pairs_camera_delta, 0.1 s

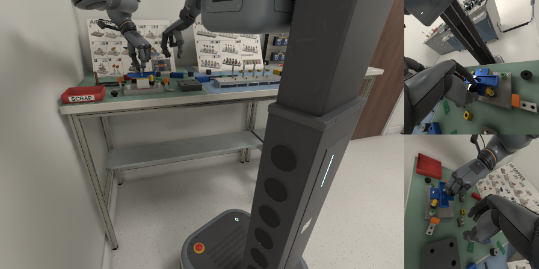R -120 -337 857, -1 88 48, -92 -20 34, 36, tips 17 20 124, 26 73 125, 6 73 125, -13 40 66. L -252 -278 839, 0 88 48, -84 -27 48, 8, tips 17 -31 123, 25 -65 124, 6 -45 64, -13 -42 56. Base. Camera 1104, 1 -88 -48

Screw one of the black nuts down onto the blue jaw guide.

R: position x=+1 y=+0 z=+1 rotation rx=+0.0 ry=+0.0 rz=+0.1 grip=+1 thumb thumb_x=+0 thumb_y=+0 thumb_z=+0 index index_x=+0 index_y=+0 index_z=+0 middle middle_x=+0 middle_y=+0 middle_z=+0 ring ring_x=+0 ring_y=+0 ring_z=+0 | L: position x=+3 y=-2 z=+1 rotation rx=+0.0 ry=-0.2 rz=-0.1 grip=-8 thumb thumb_x=+0 thumb_y=-5 thumb_z=-1 index index_x=-1 index_y=+4 index_z=-1 middle middle_x=+0 middle_y=+0 middle_z=+0 ring ring_x=+0 ring_y=+0 ring_z=+0 | base forward=+0 left=+0 turn_left=+0.0
